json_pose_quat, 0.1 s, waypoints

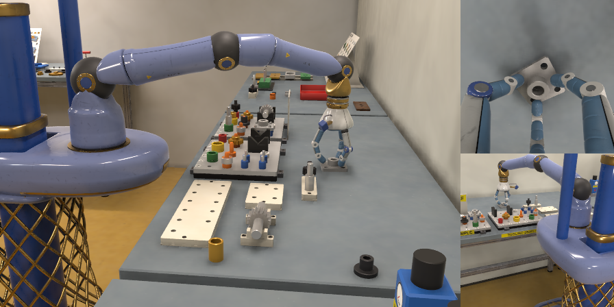R 680 175 12, 0 0 -100, -56 83 0, 45, tips 0 -30 147, 26 15 146, -27 15 146. Base. Camera 578 -1182 446, -14 94 -30, 99 14 -1
{"arm": {"position": [0.680, 0.175, 0.012], "rotation": [0.001, 0.292, -0.956, 0.000], "gripper": 0.045, "thumb": [0.000, -0.030, 0.147], "index": [0.026, 0.015, 0.146], "middle": [-0.027, 0.015, 0.146]}, "base": [0.000, 0.000, 0.000]}

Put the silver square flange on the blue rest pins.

{"arm": {"position": [0.680, 0.175, 0.008], "rotation": [-0.001, 0.293, -0.956, -0.002], "gripper": 0.044, "thumb": [0.000, -0.031, 0.147], "index": [0.027, 0.015, 0.146], "middle": [-0.027, 0.015, 0.147]}}
